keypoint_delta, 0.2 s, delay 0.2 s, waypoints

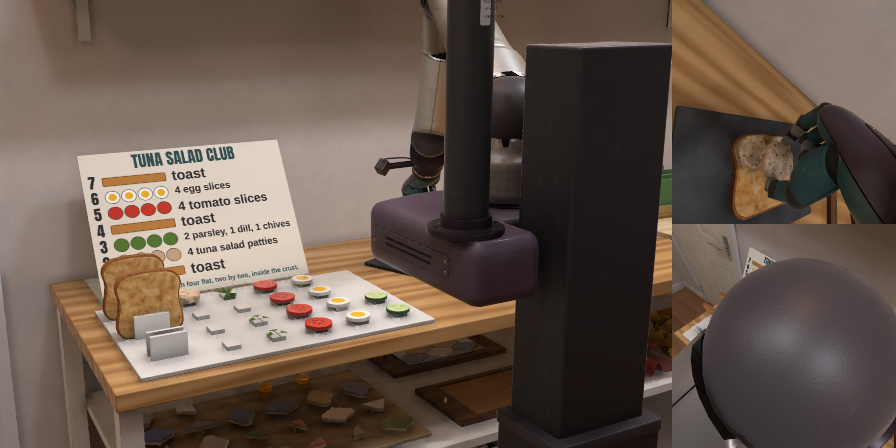R 178 445 1759, 20 98 6, -28 0 96, 26, tips 15 19 124, 15 75 125, 6 45 63, -10 42 56, -22 42 51. Base. Camera 529, 0 24 97, 100 1 0

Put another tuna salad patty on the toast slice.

R554509521493501506512501479t501511498i501488498m500499501r500500500l501499501 B500500500
